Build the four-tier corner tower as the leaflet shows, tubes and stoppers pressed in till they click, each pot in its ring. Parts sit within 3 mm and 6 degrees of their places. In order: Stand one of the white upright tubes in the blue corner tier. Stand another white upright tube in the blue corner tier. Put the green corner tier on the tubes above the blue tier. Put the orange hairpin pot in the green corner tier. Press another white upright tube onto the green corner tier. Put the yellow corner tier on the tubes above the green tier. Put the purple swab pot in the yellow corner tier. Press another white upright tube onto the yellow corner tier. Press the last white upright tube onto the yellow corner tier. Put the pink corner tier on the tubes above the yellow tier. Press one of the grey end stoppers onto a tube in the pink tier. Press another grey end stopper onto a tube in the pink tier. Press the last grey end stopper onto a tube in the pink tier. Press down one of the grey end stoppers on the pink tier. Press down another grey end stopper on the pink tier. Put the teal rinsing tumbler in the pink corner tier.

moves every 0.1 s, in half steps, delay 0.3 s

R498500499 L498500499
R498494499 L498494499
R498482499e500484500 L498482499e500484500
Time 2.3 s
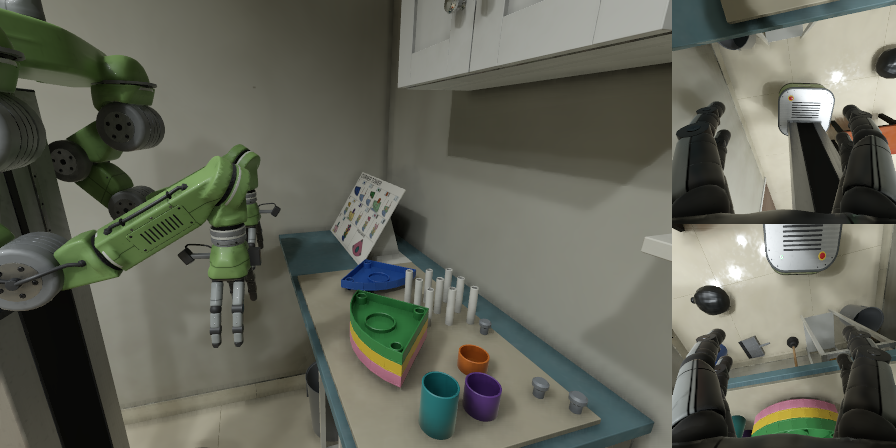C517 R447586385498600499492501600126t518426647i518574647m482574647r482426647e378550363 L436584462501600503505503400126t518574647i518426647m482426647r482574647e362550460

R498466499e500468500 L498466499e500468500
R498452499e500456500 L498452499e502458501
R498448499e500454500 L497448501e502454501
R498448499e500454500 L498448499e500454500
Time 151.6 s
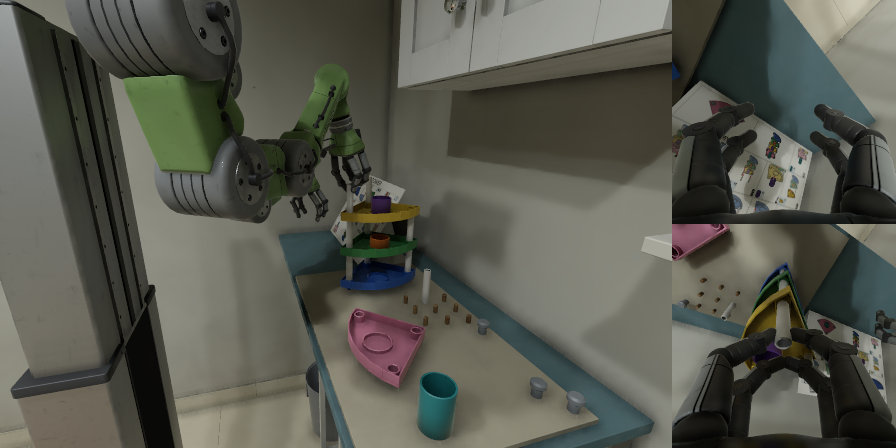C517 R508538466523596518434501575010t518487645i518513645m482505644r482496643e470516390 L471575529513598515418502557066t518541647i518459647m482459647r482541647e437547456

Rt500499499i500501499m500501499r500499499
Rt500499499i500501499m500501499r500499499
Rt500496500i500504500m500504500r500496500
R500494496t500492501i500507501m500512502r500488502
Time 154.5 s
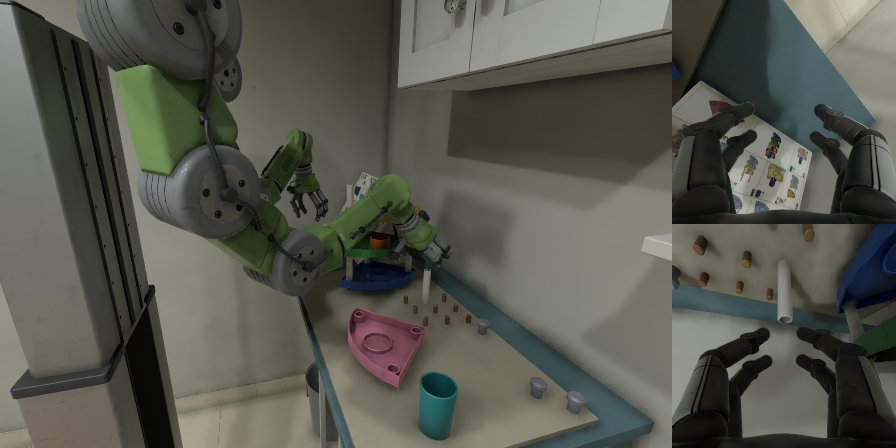C517 R558583447554576537442502581029t518477646i518522647m482522647r482477646e473547363 L471575529513598515418502557066t518541647i518459647m482459647r482541647e437547456

R495510496
R491520495
R491526495
R495522496t500502500i500497500m500497500r500502500
R499516497t500508500i500495500m500495500r500508500
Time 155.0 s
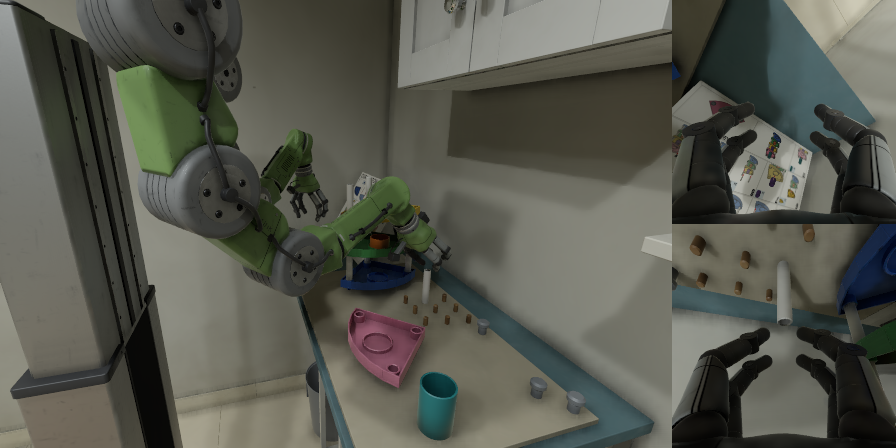C517 R558584447554576537442502581029t518477646i518522647m482522647r482477646e473547363 L471575529513598515418502557066t518541647i518459647m482459647r482541647e437547456

R500508500t500510500i500495500r500510500
R499504497t500505500i500495500m500495500r500505500
Rt500503500i500495500m500495500r500504500
Ri500499500m500499500r500501500
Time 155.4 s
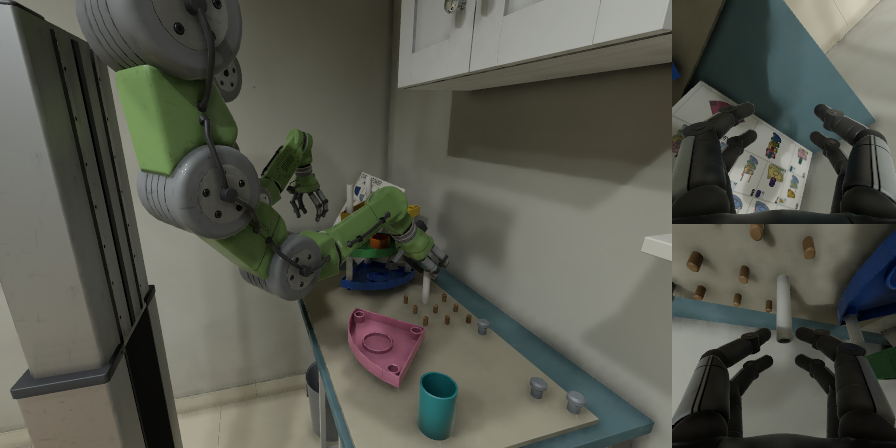C517 R557589446554576537442502581021t518482646i518519647m482519647r482481646e473548363 L471575529513598515418502557066t518541647i518459647m482459647r482541647e437547456

Rt500511496i500485494m500486494r500515494
Rt500523488i500470483m500471484r500530483
Rt500530482i500458472m500462474r500538473
R498494499t500528483i500461474m500471480r500529479
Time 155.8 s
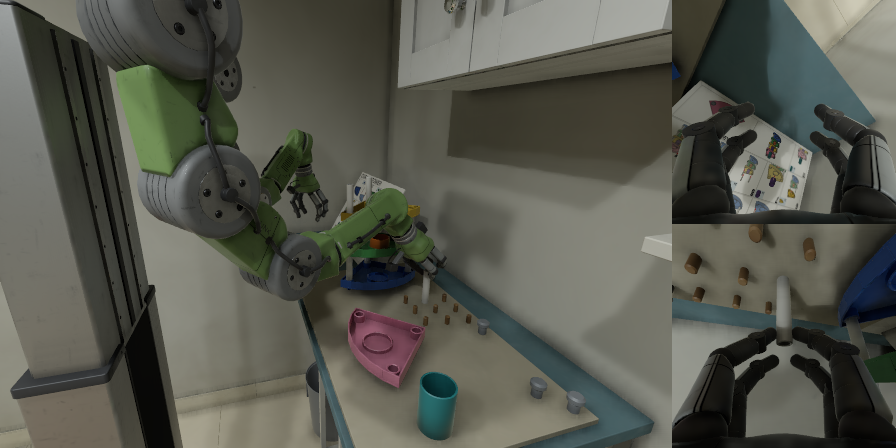C517 R557589446554576537442502581014t518486647i518516647m482515646r482487646e472548362 L471575529513598515418502557066t518541647i518459647m482459647r482541647e437547456

R498488499i500461475m500471481r500529480
R501476498t500527484r500529481
R500464496i500460475
R499444497
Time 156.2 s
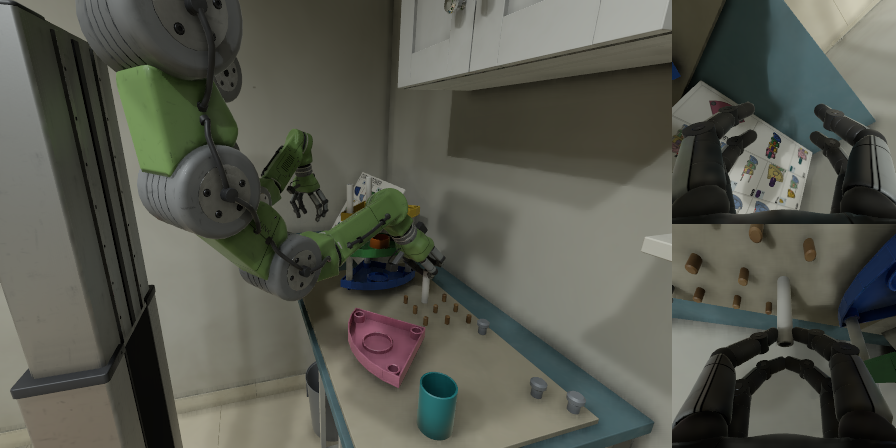C517 R557589447554576537442502581010t518489645i518515646m482506642r482496642e472548363 L471575529513598515418502557066t518541647i518459647m482459647r482541647e437547456

R498426499500502500500
R500406506500504500500
R500396513500504500500
R499392519500504500500
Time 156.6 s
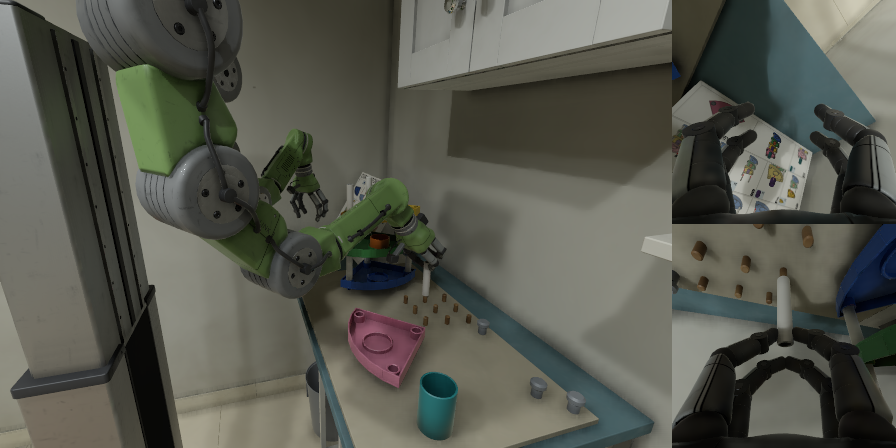C517 R557582446554576537442502581010t519489645i518515646m482506642r482496642e473547363 L471575529513598515418502557066t518541647i518459647m482459647r482541647e437547456

R499392525500504500500
R496394533500504500500t500526485i500461476r500528481
R492398538500504500500
R492400544500504500500
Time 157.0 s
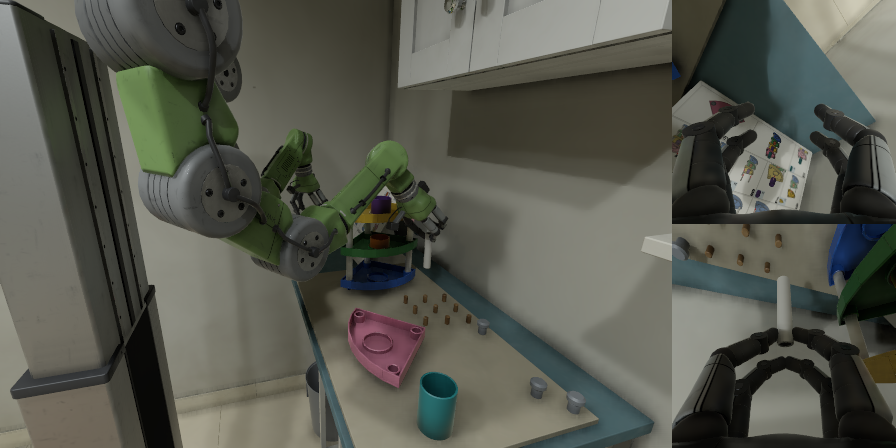C517 R557562449555575536444502583010t519489645i518515646m482506642r482496642e476542368 L471575529513598515418502557066t518541647i518459647m482459647r482541647e437547456

R492402555500504500500
R490408567499504502500
R485420573499504502500
R480450569500504500500
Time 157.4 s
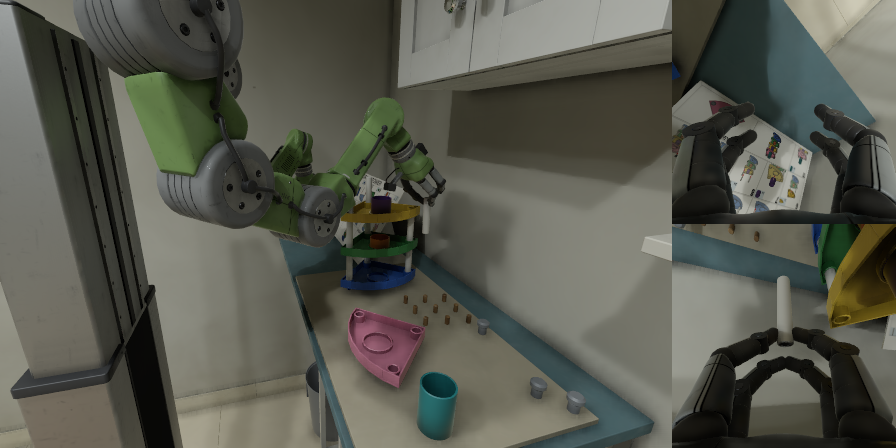C517 R557541457556575534446502584010t519489645i518515646m482506642r482496642e481532379 L471575529513598515418502557066t518541647i518459647m482459647r482541647e437547456

R477480560
R480508537
R488522515
R494524500
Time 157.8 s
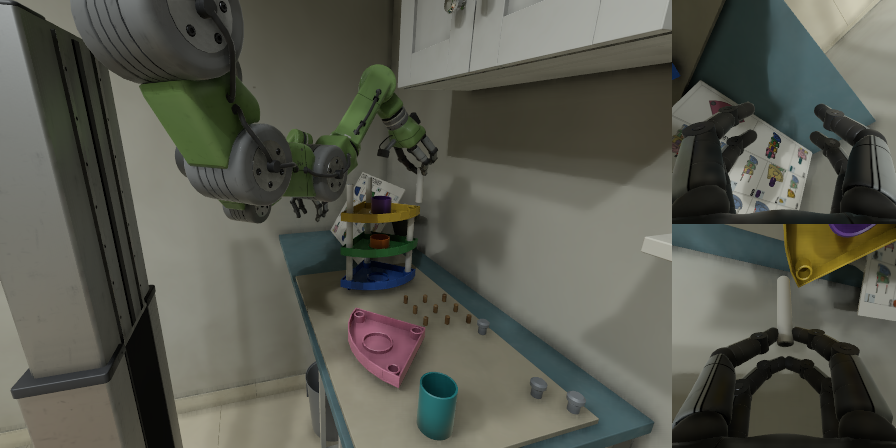C517 R554525472557576532449502586010t519489645i518515646m482506642r482496642e484517393 L471575529513598515418502557066t518541647i518459647m482459647r482541647e437547456

R497514497
hold
hold
hold
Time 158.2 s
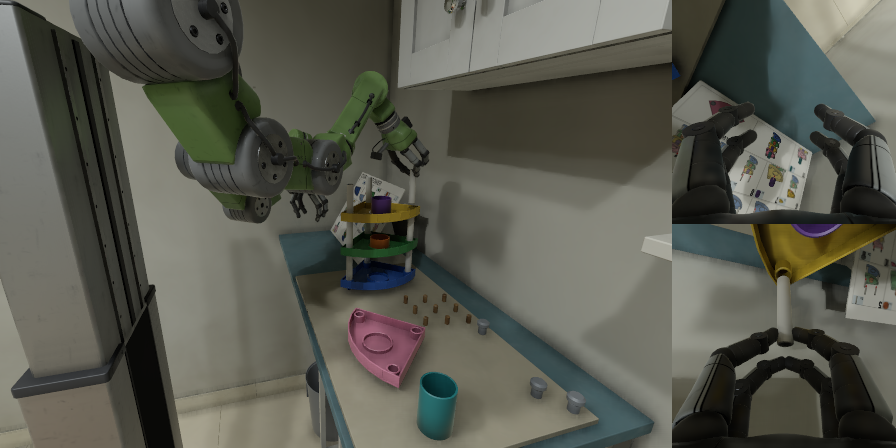C517 R552529478557576532449502586010t519489645i518515646m482506642r482496642e482517395 L471575529513598515418502557066t518541647i518459647m482459647r482541647e437547456

hold
R499498497
R501502496
R505506498
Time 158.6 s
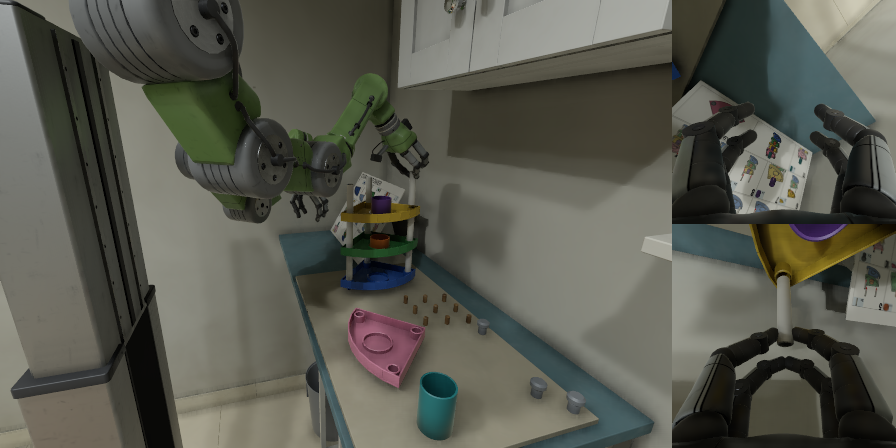C517 R552529478557576532449502586010t519489645i518515646m482506642r482496642e482517395 L471575529513598515418502557066t518541647i518459647m482459647r482541647e437547456

R503510499499500502500
R500510500
R497510497
R498508495
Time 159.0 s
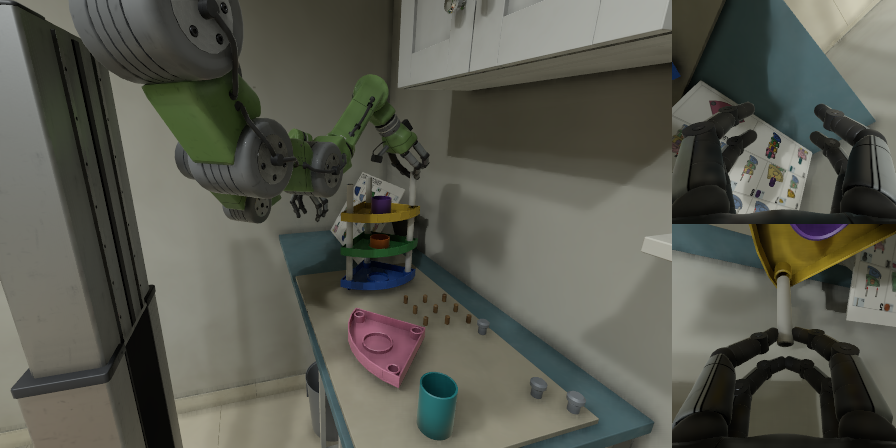C517 R552530478557576532449502586010t519489645i518515646m482506642r482496642e482517395 L471575529513598515418502557066t518541647i518459647m482459647r482541647e437547456

R498508495
R498508495
R499508497
R499508497
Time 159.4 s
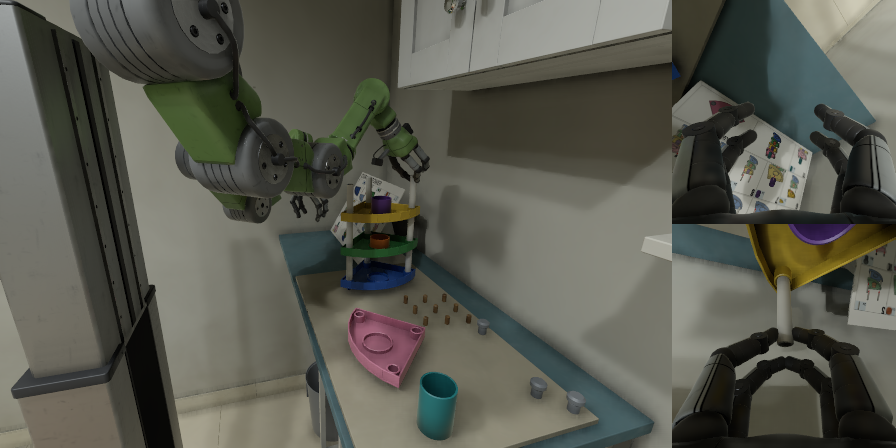C517 R553532478556576532449502586010t519489645i518515646m482506642r482496642e482518395 L471575529513598515418502557066t518541647i518459647m482459647r482541647e437547456

R499508497
R499508497
R499508497
R499508497
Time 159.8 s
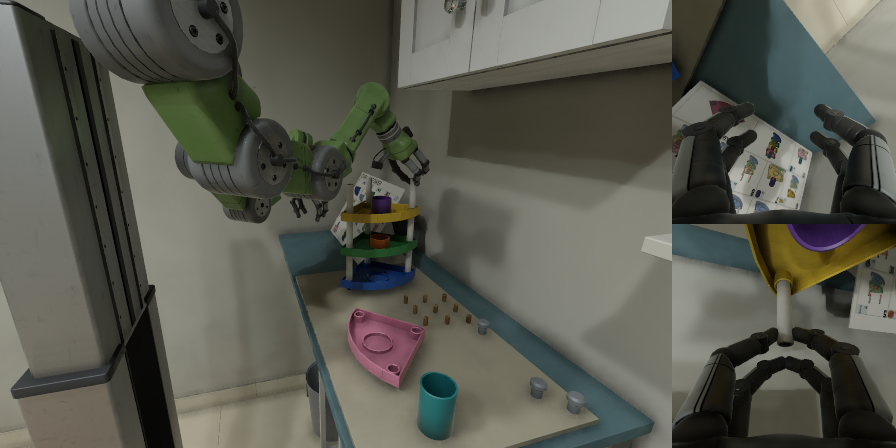C517 R553535478556576532449502586010t519489645i518515646m482506642r482496642e482519395 L471575529513598515418502557066t518541647i518459647m482459647r482541647e437547456

hold
R499496497
R499494497
hold
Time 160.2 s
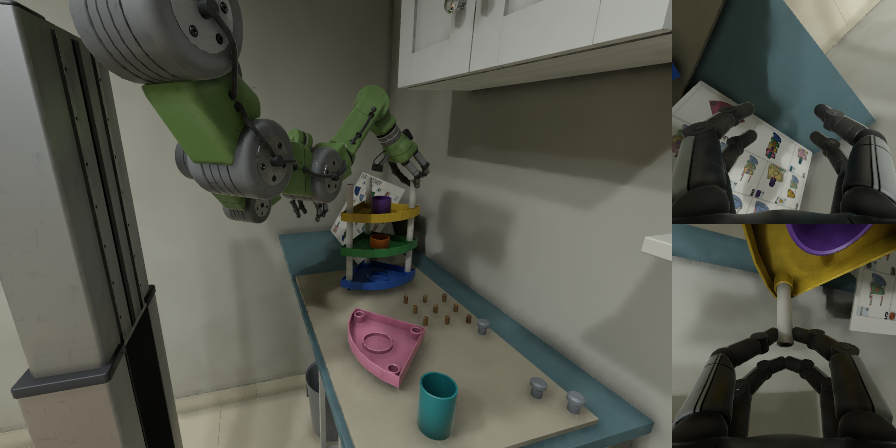C517 R553536478557576532449502586010t518489645i518515646m482506642r482496642e482520394 L471575529513598515418502557066t518541647i518459647m482459647r482541647e437547456

hold
hold
hold
R498494495t500518491i500473486m500480489r500519488
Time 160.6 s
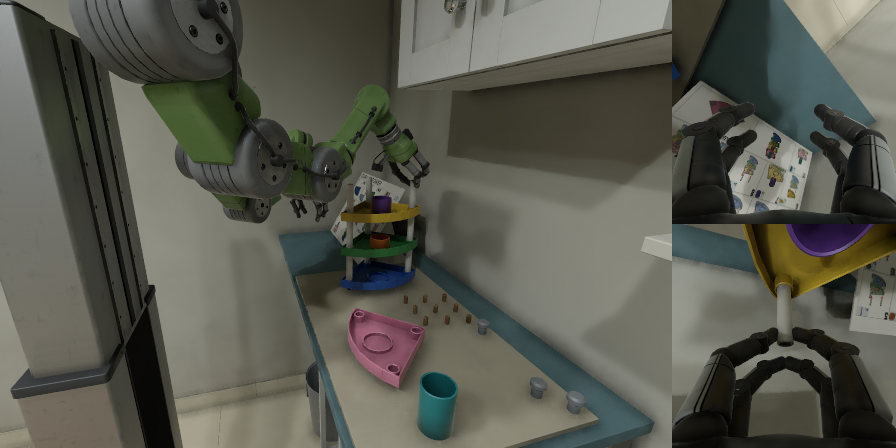C517 R553536478556576532449502586010t519489645i518515646m482506642r482496642e482519395 L471575529513598515418502557066t518541647i518459647m482459647r482541647e437547456

R498496495t500504498i500493498m500495498r500505498
Rt500499500i500501500m500501500r500499500
Rt500499500i500501500m500501500r500499500
Rt500499500i500501500m500501500r500499500
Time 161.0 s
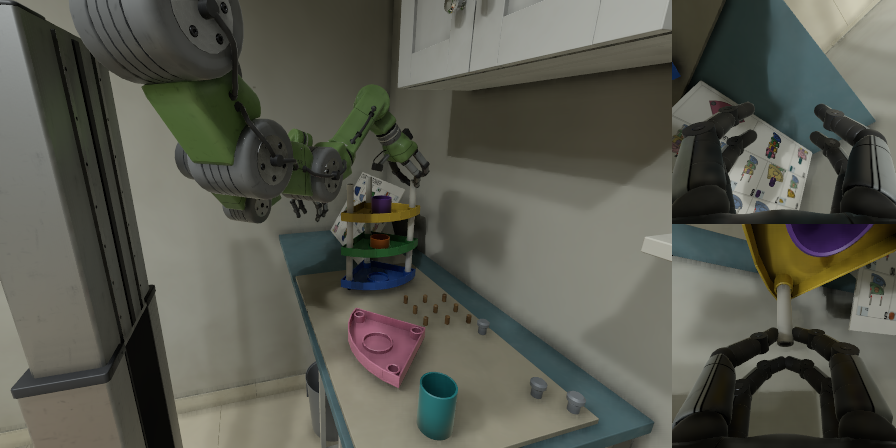C517 R553535478556576532449502586010t519489645i518515646m482506642r482496642e482519395 L471575529513598515418502557066t518541647i518459647m482459647r482541647e437547456

Rt500498500i500501500m500502500r500498500
Rt500493500i500506500m500508501r500490501
R497496497t500492500i500507500m500510502r500487502
R499478497i500505500m500510503r500488503
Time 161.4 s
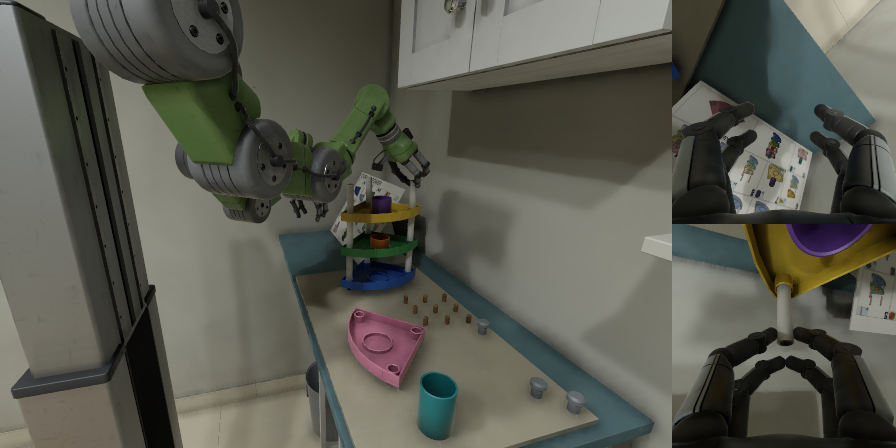C517 R553535478556576532449502586015t519486646i518517647m482509643r482494643e482519394 L471575529513598515418502557066t518541647i518459647m482459647r482541647e437547456

R497460492502502501500i500501500m500507502r500492502
R488452470505514510500t500494500i500505500m500510501r500490501
R474464443507526520500t500489501i500510500m500514501r500486501
R467492423511538528500t500484501i500515500m500517501r500483501
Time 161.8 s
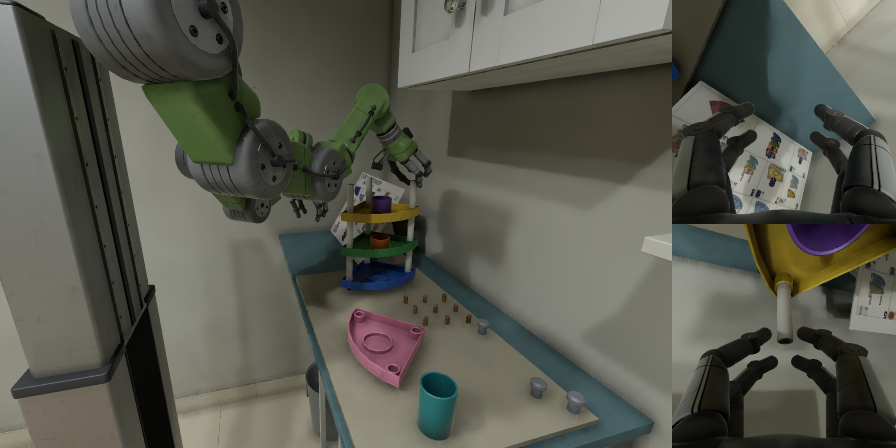C517 R553534478556576532449502586029t519478646i518523647m482518645r482483645e482519395 L471575529513598515418502557066t518541647i518459647m482459647r482541647e437547456

R465530412510544531500t500483500i500518500m500519500r500481500
R466556408510548531500t500482500i500519500m500519500r500481500
R469570411508548531500t500482500i500519500m500519500r500481500
R472580415506550530500t500482500i500519500m500519500r500481500
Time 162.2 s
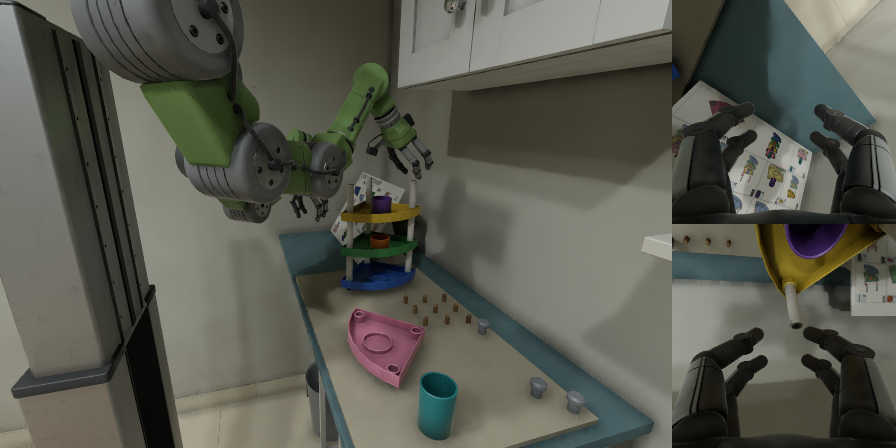C517 R548528468552581528464492593048t519467647i518532647m482532647r482469647e482518392 L471575529513598515418502557066t518541647i518459647m482459647r482541647e437547456

R476584416505552527500t500485500i500518500m500518500r500482500
R478584417503554527500t500483499i500518499m500518499r500482499
R480582418502554524500t500483498i500518497m500518497r500482497
R479582419500554523500t500483495i500518494m500518494r500482494
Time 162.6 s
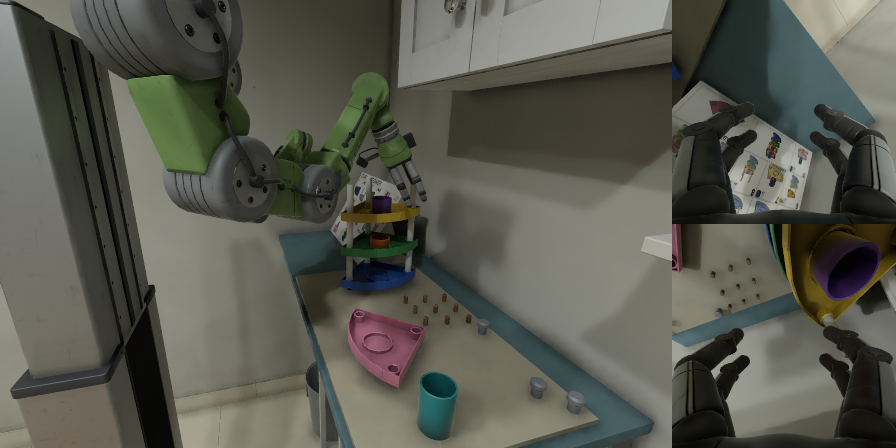C517 R541544448540590517504480598100t519442647i518558647m482558647r482442647e479529380 L471575528513598515418502557066t518541647i518459647m482459647r482541647e437547456

R476584421499554521500t500486492i500517490m500517490r500482490
R476582422497554518500t500483487i500518488m500518488r500482488
R476582422496554518500t500483487i500516489m500516489r500483489
R474580422494554515500t500489491r500489493
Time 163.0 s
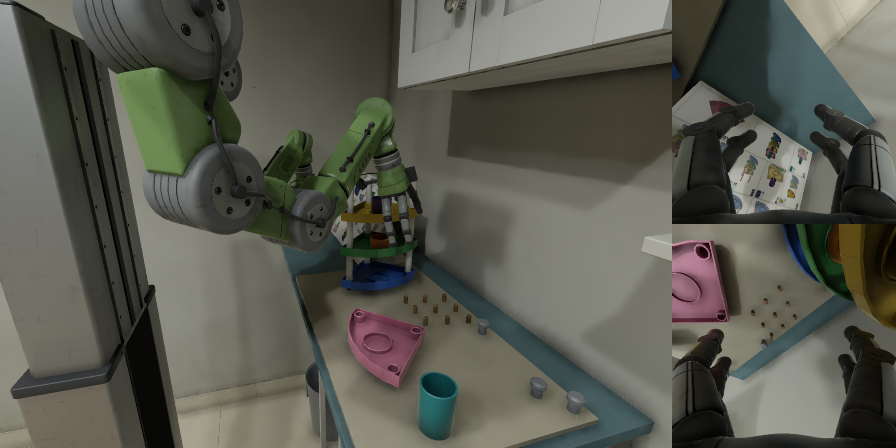C517 R536559433530595507539481590126t519423645i518578645m482577645r482423645e477535373 L471575529513598515418502557066t518541647i518459647m482459647r482541647e437547456

R473580419492554514500m500506496
R471580418491554512500
R468580420489552511500
R469572430491546507500
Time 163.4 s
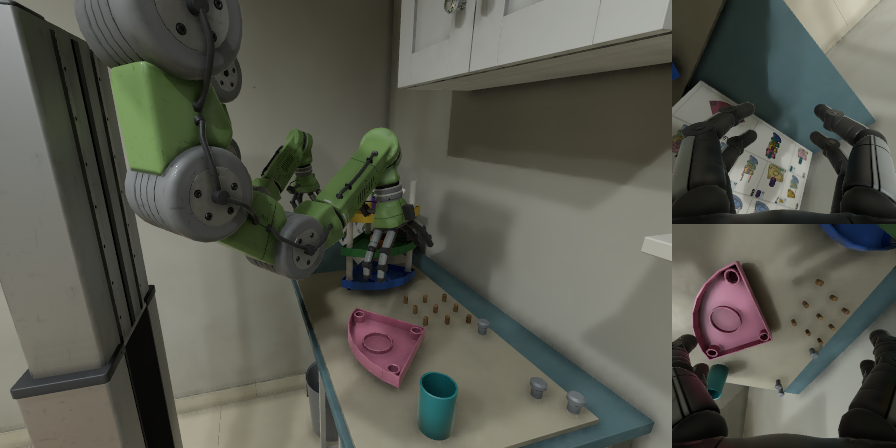C517 R529578415517598494576491565126t519403630i518598632m482597632r482402632e472544362 L471575529513598515418502557066t518541647i518459647m482459647r482541647e437547456

R474562445492538505500
R483550466495522502500
R490540481
R495524492
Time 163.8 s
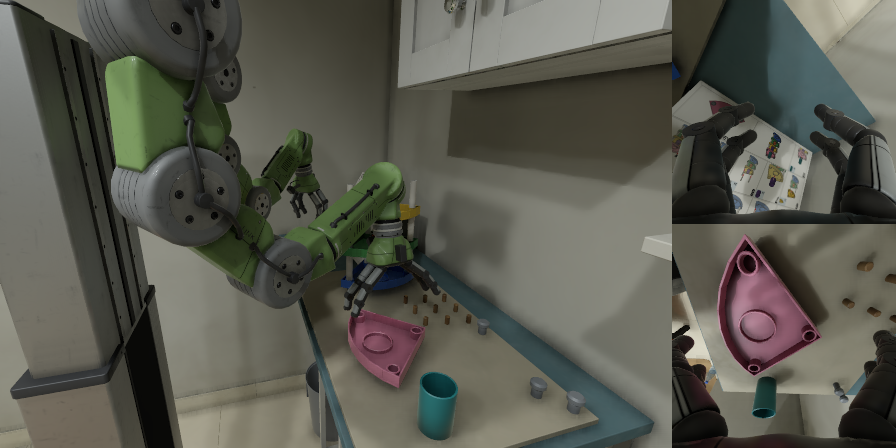C517 R522594399506598484594500534126t519402629i518598631m482599631r482402631e468549355 L471575528513598515418502557066t518541647i518459647m482459647r482541647e437547456

R497512497
R499504497
hold
hold
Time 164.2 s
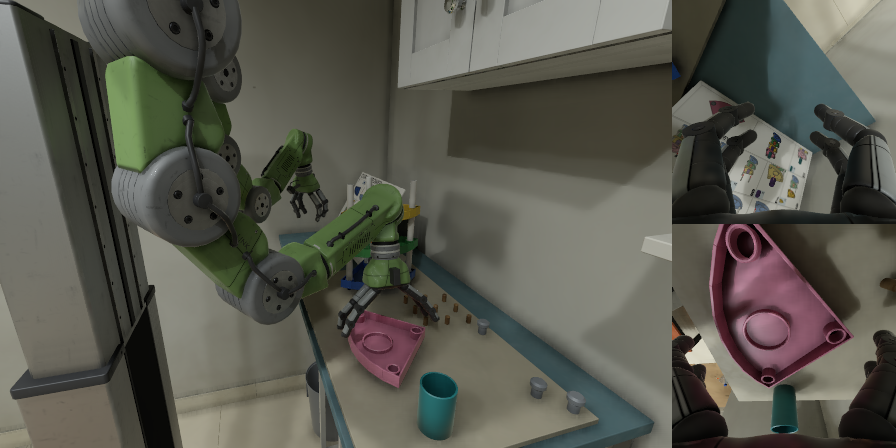C517 R520602396504598481596501528126t519402629i518598631m482599631r482402631e466551353 L471575529513598515418502557066t518541647i518459647m482459647r482541647e437547456

hold
R498514499
R496528499
R497532497
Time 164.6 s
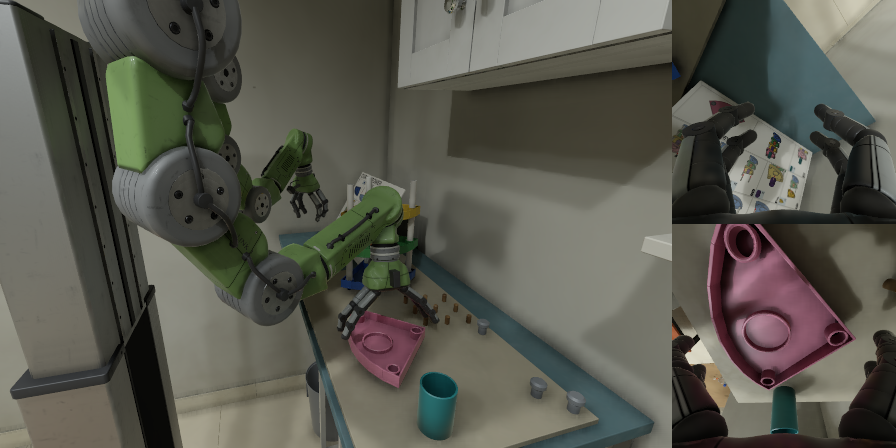C517 R520602396504598481596501528126t519402629i518598631m482599631r482402631e466552353 L471575529513598515418502557066t518541647i518459647m482459647r482541647e437547456

R497528497t500503503i500497502m500497502r500503502
R499520497t500508508i500491506m500491506r500509506
R499510497t500511509i500487508m500487508r500512508
R499504497t500512509i500489507m500489507r500511507
